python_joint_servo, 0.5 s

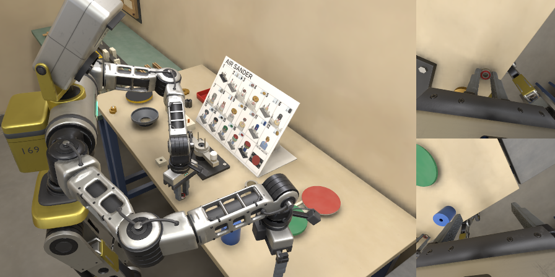R joints 85 63 -76 73 85 -98 9, 487 -452 161, 0 0 -100, 0 -100 0, 110. L joints 79 1 -102 94 78 -79 41, 334 -76 14, 0 0 -100, -82 -58 0, 24. Torso joints 436. Base. Camera 220 -947 934, 18 77 -62, 97 -22 0
right.servo_j([1.483, 1.098, -1.330, 1.272, 1.484, -1.716, 0.165])
right.gripper.move(0.110)
left.servo_j([1.388, 0.013, -1.776, 1.647, 1.367, -1.380, 0.717])
left.gripper.move(0.024)
torso.move(0.436)
base.move(0.000, 0.000, 0.000)

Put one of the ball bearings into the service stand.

left.servo_j([1.495, 0.135, -1.666, 1.748, 1.476, -1.479, 0.666])
left.gripper.move(0.014)
